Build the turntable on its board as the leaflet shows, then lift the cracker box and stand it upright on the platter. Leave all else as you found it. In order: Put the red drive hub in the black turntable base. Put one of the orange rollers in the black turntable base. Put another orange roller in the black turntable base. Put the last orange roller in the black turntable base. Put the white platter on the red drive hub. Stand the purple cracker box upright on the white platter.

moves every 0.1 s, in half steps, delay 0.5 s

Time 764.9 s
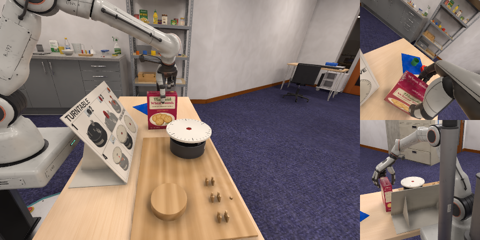C527 R478570461500600501484499599079t521516677i534616678m509617678r486557594l470556585e399477388

Rt500505500i500495500m500495500
Rt500504500i500495500m500495500
Rt500504500i500495500m500495500
Rt500504500i500495500m500495500
Rt500504500i500495500m500495500
Rt500504500i500495500m500495500
Rt500504500i500501500m500495500
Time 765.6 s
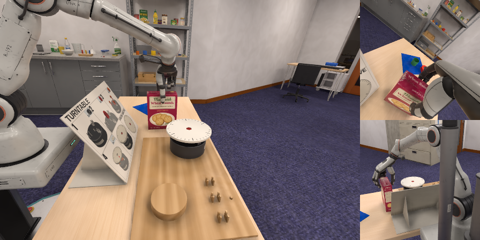C527 R478571461500600501484499599069t521521677i534611678m509612678r486557594l470556585e399477388

Rt500504499i500498499m500498499
Rt501513498i499494499m500495498r500501497l501500497
Rt501521496i499489498m500490497r500500496
Rt502522496m500489497r500500496l501501496
Rt502523496i499488498m500488497r500500496l501501496
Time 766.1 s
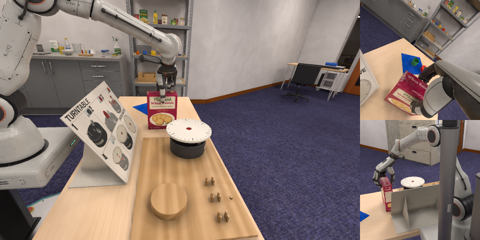C527 R478571461500600501484499599057t521526677i534604678m509605678r486557594l470556585e399477388

Rr500500496
Rr500500496l500501497
Rr500501496l500501497
hold
Rr499501496l500501497
R498496496
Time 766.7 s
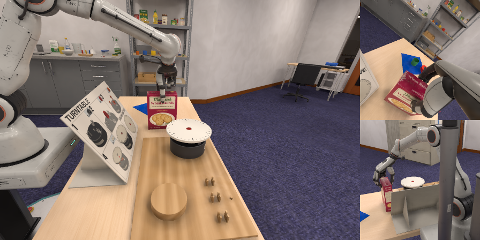C527 R478571461500600501484499599054t522528676i534604678m509604678r486557589l470556580e399477388

R498492496r499501497l500501497
R498484496
R498476498r500502498l500501498
R500466498
R500458498
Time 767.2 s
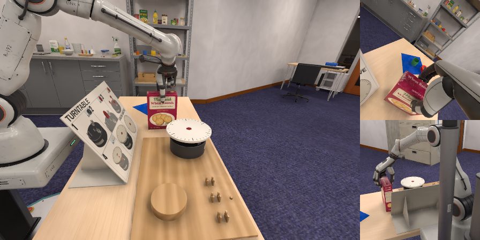C527 R478571461500600501484499599054t522528677i534603678m509604678r486558584l470558575e399477388

R498450498r500502499
R496448500
R498446500
R500446498
R500446496
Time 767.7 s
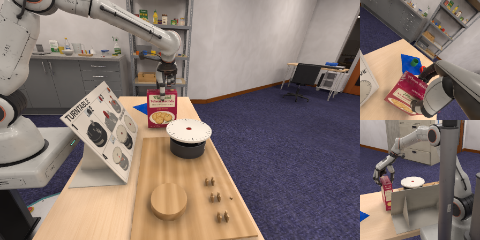C527 R478567461500600501484499599054t522528677i534603678m509604678r486560580l469560572e398477387

R500446496
R500448498500498500500
R500448498
R500448498
R500446496
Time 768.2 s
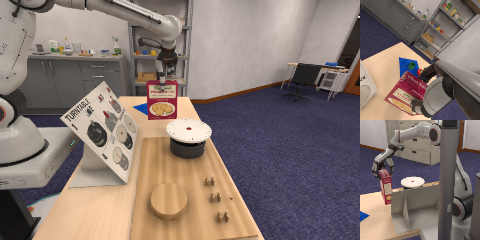C527 R478554461501600501484499599054t522528677i534603678m509604678r486561579l469560572e396475386

R501454492500502500500
R505462484
R508472475500504502500
R516484467500506502500
R521492460500508500500
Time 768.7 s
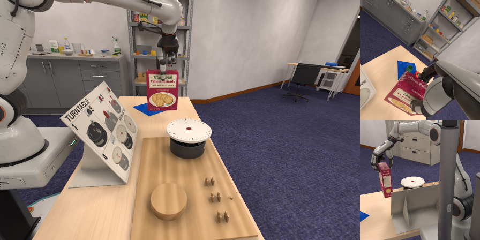C527 R479540461501600501483499599054t522528677i534603678m509604678r486561579l469560572e395475386

R523492458500508500500
R523492456498508500500
R523494456498508500500
R523496456500506500500
R525494456500506498500
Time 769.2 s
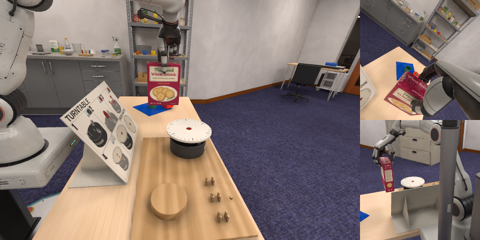C527 R481532456500600501487499599054t522528677i534603678m509604678r486561579l469560572e396475385

R525496456500508498500
R525496454500508500500
R525496454500508500500
R525496456498508500500
R525496456498508500500
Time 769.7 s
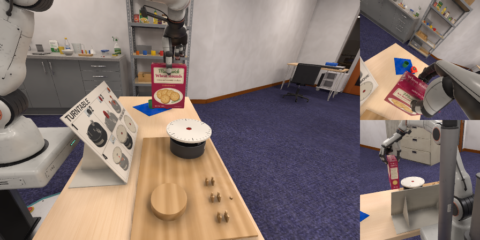C527 R488532445500600501494499600054t522528677i534603678m509604678r486561579l469560572e398475381

R525496456500508500500
R525494456500508498500
R525494458498506498500
R525494458498506500500
R525496458500508500500
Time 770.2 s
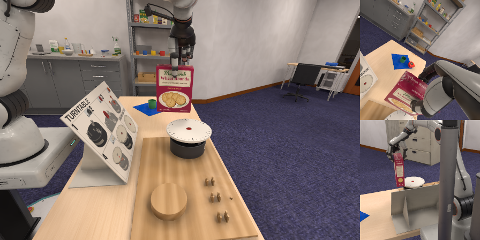C527 R496531433500600501501499600054t522528677i534603678m509604678r486561579l469560572e400476378

R523494458500508498500
R523494460500508498500
R523498460500508500500
R523500460500506500500
R520504467500506500500
